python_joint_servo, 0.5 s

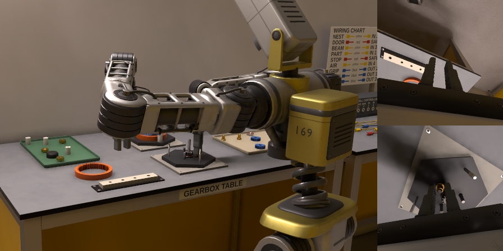R joints 85 31 -92 101 -95 86 -135, 430 -97 894, -1 1 -100, -42 91 1, 19. L joints 113 82 -97 126 102 -101 42, 320 330 1021, 0 0 -100, 4 100 0, 20. Torso joints 396. Base. Camera -666 1165 1409, 65 -72 -25, -73 -68 4
right.servo_j([1.479, 0.549, -1.609, 1.759, -1.651, 1.499, -2.363])
right.gripper.move(0.019)
left.servo_j([1.978, 1.438, -1.698, 2.204, 1.778, -1.759, 0.739])
left.gripper.move(0.020)
torso.move(0.396)
base.move(0.000, 0.000, 0.000)

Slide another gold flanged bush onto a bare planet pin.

right.servo_j([1.545, 0.590, -1.560, 1.785, -1.580, 1.570, -2.329])
left.servo_j([1.979, 1.438, -1.697, 2.205, 1.779, -1.759, 0.741])
